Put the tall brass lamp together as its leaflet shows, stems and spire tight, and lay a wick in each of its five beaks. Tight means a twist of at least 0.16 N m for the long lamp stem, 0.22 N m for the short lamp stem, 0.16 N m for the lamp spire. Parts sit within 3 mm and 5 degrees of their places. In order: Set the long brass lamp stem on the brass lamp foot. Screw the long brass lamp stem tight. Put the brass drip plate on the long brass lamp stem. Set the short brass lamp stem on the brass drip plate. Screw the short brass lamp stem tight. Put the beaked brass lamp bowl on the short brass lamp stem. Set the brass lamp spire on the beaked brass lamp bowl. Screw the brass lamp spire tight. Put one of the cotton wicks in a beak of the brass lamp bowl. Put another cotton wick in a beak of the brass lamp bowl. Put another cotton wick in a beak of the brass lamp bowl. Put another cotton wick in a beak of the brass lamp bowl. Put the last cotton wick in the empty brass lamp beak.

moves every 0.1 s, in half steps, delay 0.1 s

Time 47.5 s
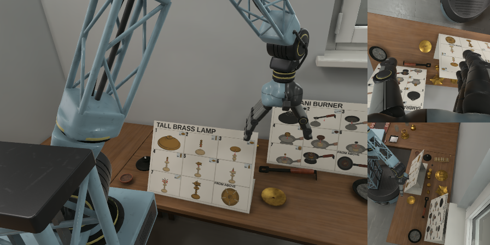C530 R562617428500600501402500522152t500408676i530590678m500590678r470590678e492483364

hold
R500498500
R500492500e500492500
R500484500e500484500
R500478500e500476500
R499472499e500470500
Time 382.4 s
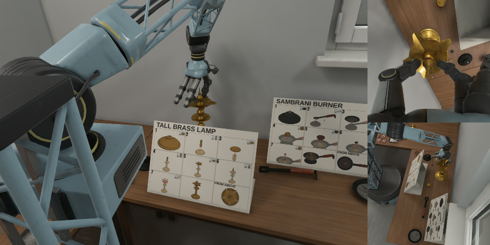C530 R506630533499600500432499426039t500468676i530625657m500530678r470623658e517500436

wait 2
Rt500502500m500497500
Rt500505500m500495500
Rm500495500
Rt500505500m500495500
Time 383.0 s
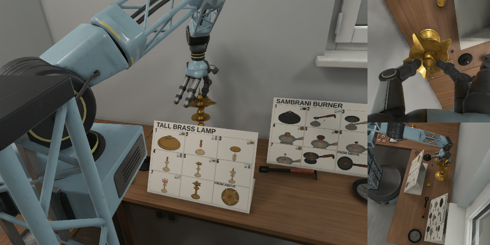C530 R506631533499600500432499427035t500470676i530625657m500528678r470623658e516501436

Rt500505500m500495500
Rm500495500
Rt500501500m500497499r500501499
Rt500504498i500496504m500492497r500499501
Rt500507497i500493506m500488495r500495504
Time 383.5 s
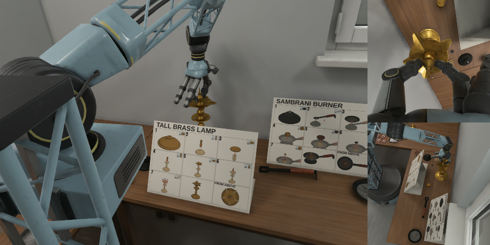C530 R506630533499600500432499427027t500474676i530625657m500524679r470623659e516500436

Ri500493506r500491507
Rt500507498i500492506m500488496r500492506
R500498500500502500500i500492506r500492506
R500498500500514500500i500492506r500492505
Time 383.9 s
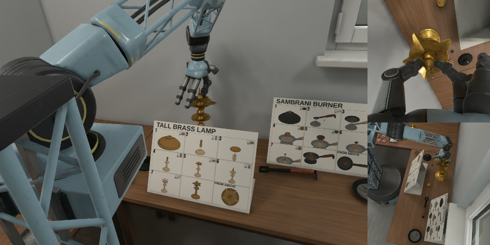C530 R506631533499600500432499427025t500475675i530615665m500523678r470614666e516501436

R500498500500530500500i500492505r500492505
R500498500500550500500i500492505r500492505
R500498500500568500500i500494504r500492505
R500498500499580499500i500494503
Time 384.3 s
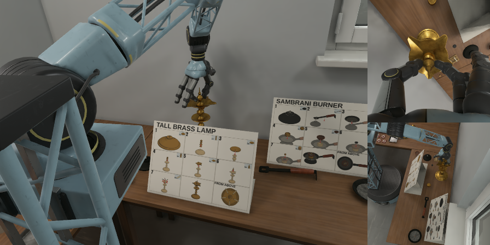C530 R506631533499600500415499448025t500475675i530606671m500523678r470604672e515499437

R500498500499588499500e473482513
R499498501500592500500
R500498500500592500500i500496502
R500498500499592499500
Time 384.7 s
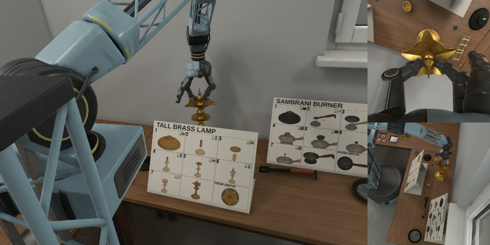C530 R506631534499600500401499511025t500475675i530600674m500523678r470600675e509495439

R500498500499594499500i500496502
R500498500500596500500
R500498500500596500500
R500498500499596499500e466486514
